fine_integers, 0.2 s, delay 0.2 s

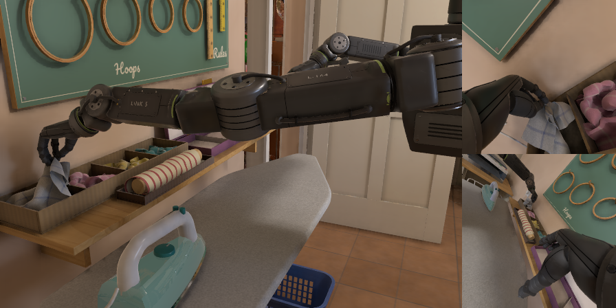R 482 -260 1163, 16 19 -97, 62 74 25, 81, tips 13 -11 103, 18 90 104, 4 89 105, -11 91 102, -24 88 85. L 791 378 1088, 33 9 -94, -91 -24 -34, 0, tips 14 -45 100, 24 -46 105, 3 -44 104, -11 -42 103, -23 -44 92. Base. Camera 37 911 1366, 48 -82 -30, -87 -50 0
48184,-26013,116298,10327,28480,3646,8060,1268,-1064,10293,1792,8972,10401,391,8948,10537,-1062,9056,10231,-2376,8843,8540,79087,37803,108783,-22571,17356,-3003,0,1438,-4506,10019,2399,-4628,10516,287,-4429,10356,-1072,-4237,10260,-2290,-4380,9183,0,0,0

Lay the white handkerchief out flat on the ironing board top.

48186,-26012,116320,10325,28478,3650,8060,1251,-1072,10289,1797,8962,10419,385,8928,10540,-1060,9037,10236,-2376,8842,8546,78724,37770,112535,-22182,17206,-3478,0,1581,-5979,9132,1662,-3242,9892,398,-3981,10129,-1071,-4200,10257,-2291,-4280,9183,0,0,0
